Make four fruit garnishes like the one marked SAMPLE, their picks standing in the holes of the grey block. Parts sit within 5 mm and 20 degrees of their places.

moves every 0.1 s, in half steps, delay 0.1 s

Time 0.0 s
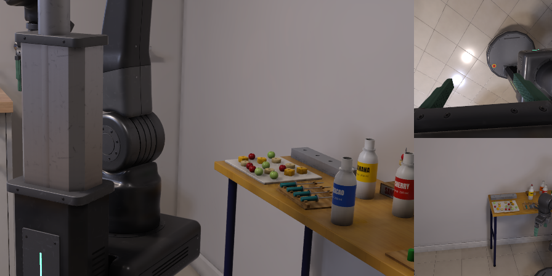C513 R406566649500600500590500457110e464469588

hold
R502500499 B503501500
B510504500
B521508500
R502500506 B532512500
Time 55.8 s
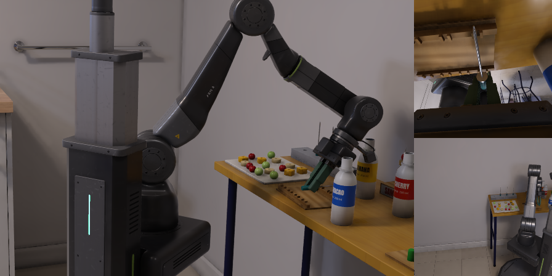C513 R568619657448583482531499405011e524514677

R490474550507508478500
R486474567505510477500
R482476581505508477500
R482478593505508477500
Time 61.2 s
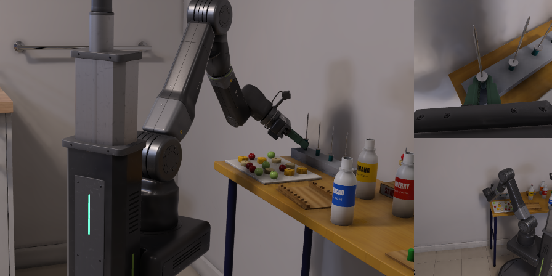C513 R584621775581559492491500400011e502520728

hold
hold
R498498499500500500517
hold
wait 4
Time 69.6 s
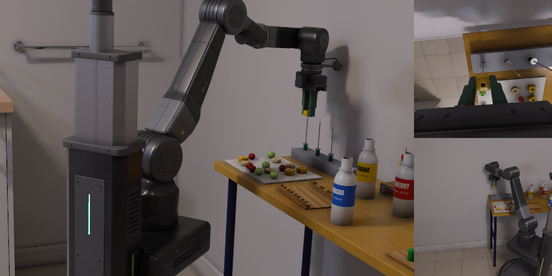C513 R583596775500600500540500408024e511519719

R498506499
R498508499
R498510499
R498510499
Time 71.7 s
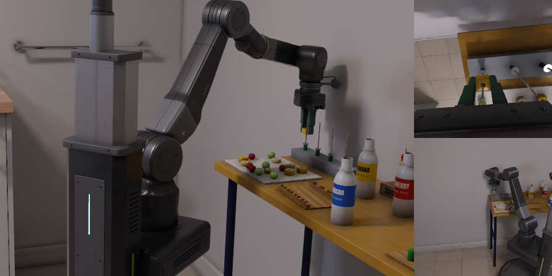C513 R583612775500600500540500408024e514522722

R498522499
R497516498
R498512499
R498508499
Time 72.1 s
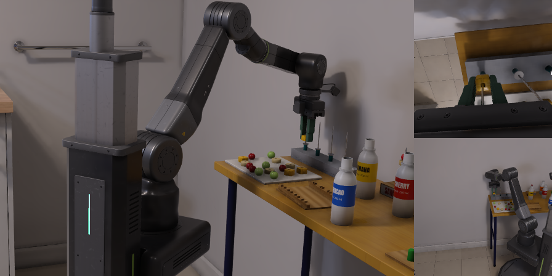C513 R583617775500600500540500408024e514523723

R498506499
R498504499
hold
R497502501
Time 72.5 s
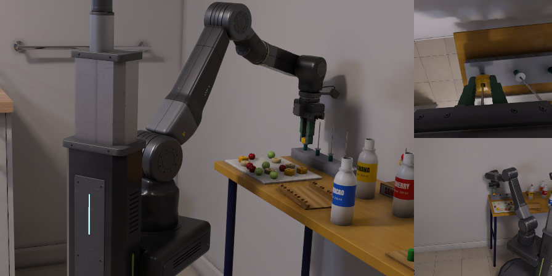C513 R583618775500600500540500408024e515523723

hold
hold
R498500499
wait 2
R498496499
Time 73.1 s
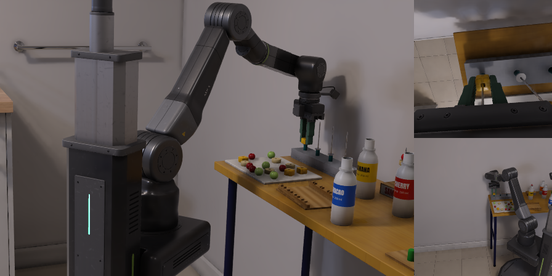C513 R583618775500600500540500408024e515524723

R498494499
R498490499
R498490499
hold
hold
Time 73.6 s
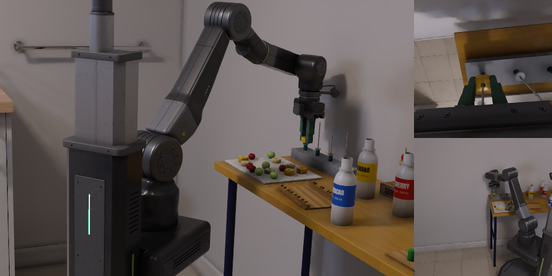C513 R583617775500600500540500408024e515523723

hold
R498502499
R498506499
R498508499
R498506499
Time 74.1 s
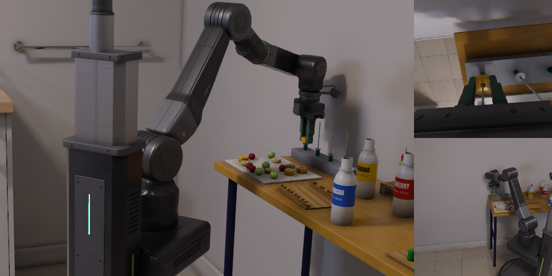C513 R583618775500600500540500408024e515524723

R498504499
R497506501
hold
R498506499
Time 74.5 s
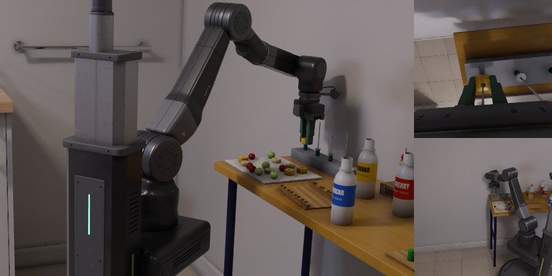C513 R583618775500600500540500408024e515524723

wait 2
R497502498
R497498498
R497494498
R498492499
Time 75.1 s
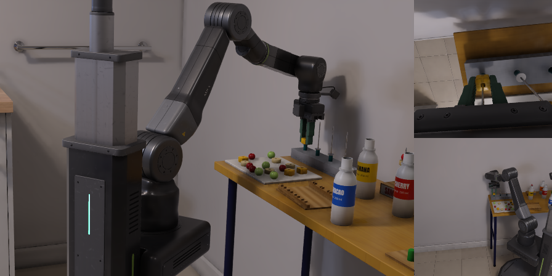C513 R583618775500600500540500408024e515523723

hold
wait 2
R498500499
R498504499
hold
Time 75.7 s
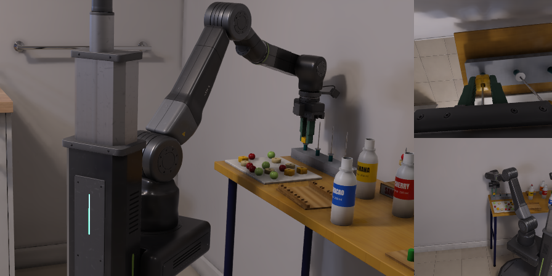C513 R583618775500600500540500408024e515523723

hold
hold
R498498499500500500514
R498498499500500500510
hold
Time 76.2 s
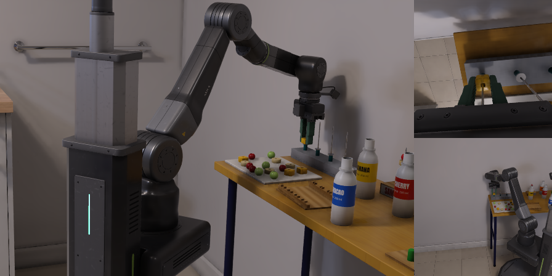C513 R583618775500600500540500408027e515524723

hold
hold
hold
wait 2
R489494495
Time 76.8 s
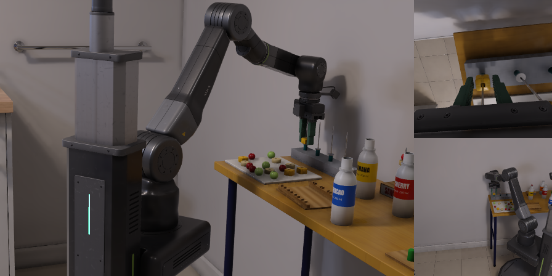C513 R583618775500600500540500408034e515524723

R478488491
R463484484
R453486480
R442492475500510500500
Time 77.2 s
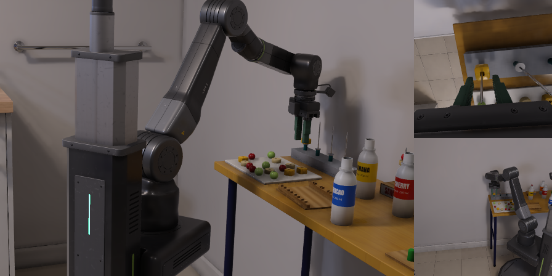C513 R576616772500600500540500408034e510519720

R434498477500522500503
R429504481500528500500
R431508482500528500500
R441516484500520500496
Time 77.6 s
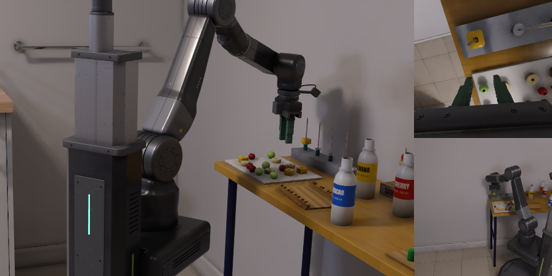C513 R562617768500600500523500403037e501513715

R455522488500512500500
R471530493
R484532495500502500500
R493532496
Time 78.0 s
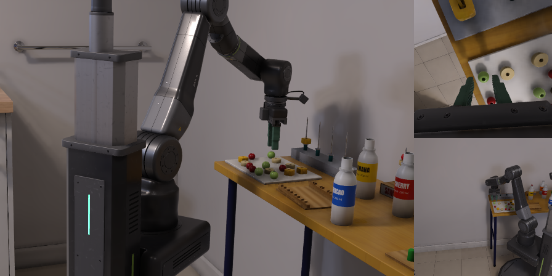C513 R556623766500600500517500402033e499512714

R497530498
R498522499
R498514499
R498506499
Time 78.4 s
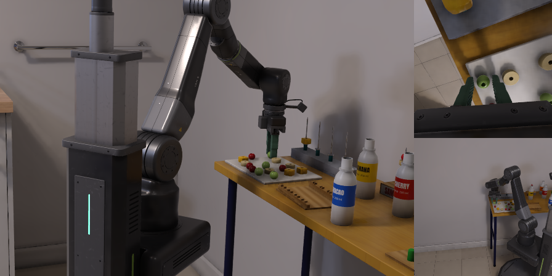C513 R555628766500600500517500402033e500514717

R500504500
hold
hold
hold
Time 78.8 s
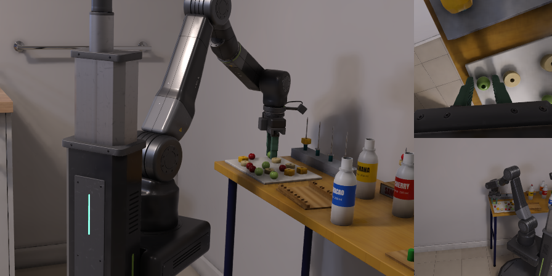C513 R556629766500600500517500402033e501514717

hold
R499498497500500500494
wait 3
R498498499500500500494
hold
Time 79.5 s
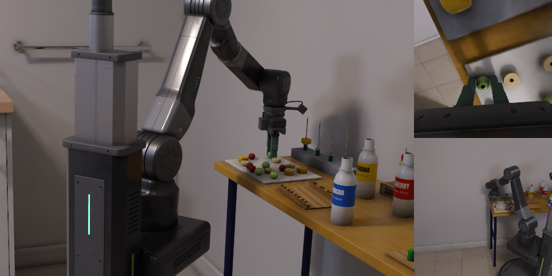C513 R556629766500600500517500402024e501514717

R498498499500500500494
hold
R498498499500500500494
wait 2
R498490499
R498478499
R498462499
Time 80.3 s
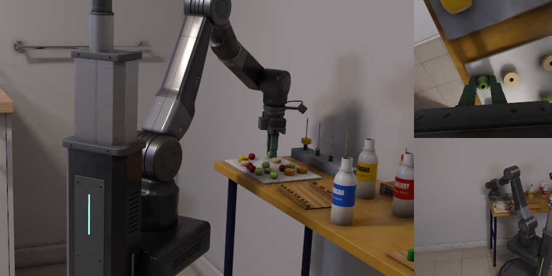C513 R556627766500600500517500402023e500513716

R501450498
R508436503500494500500
R517426503500486500500
R530416509500484500500
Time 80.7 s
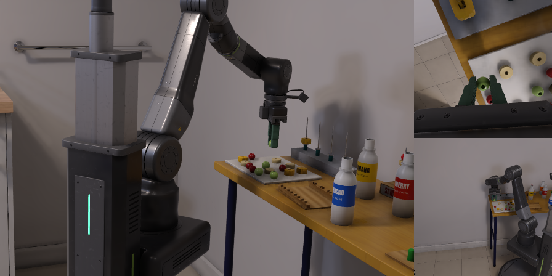C513 R557616767500600500520500402023e498511712

R542410512500484500500
R551418516500484500500
R556434516500484500500
R554462515500486500500
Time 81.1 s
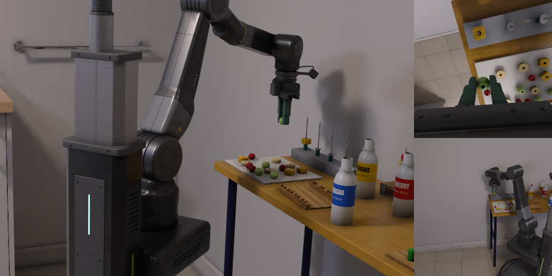C513 R568597770500600500533500406023e501512712

R550484515500490500500
R550498515500492500500
R550502515
R536502511501496498500
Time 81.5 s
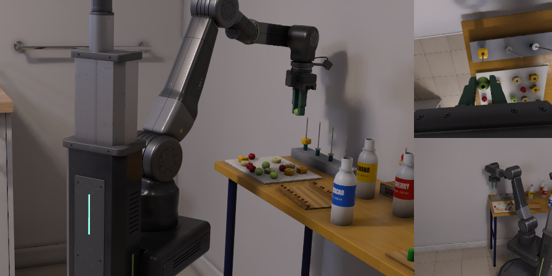C513 R578595773499600500539500408023e508517717

R522500507
R512498503
R508500503
hold
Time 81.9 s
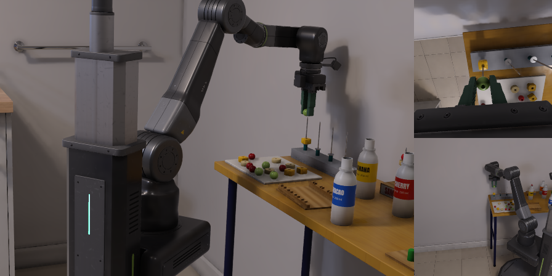C513 R583596775500600500540500408023e511519719

R500498500
hold
hold
hold
R498502499
